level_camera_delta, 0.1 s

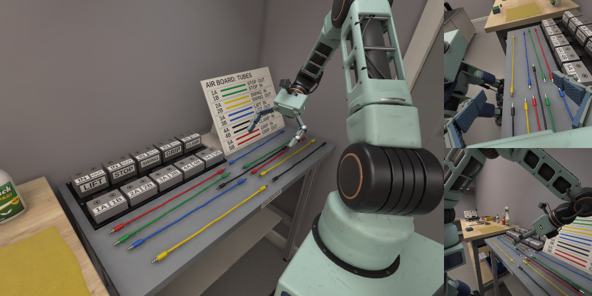R 165 370 673, -52 58 -62, -77 -2 63, 138. Base. Camera 518, 2 52 85, 100 -4 0

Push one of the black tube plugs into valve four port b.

R512505505495509504500 B500500500
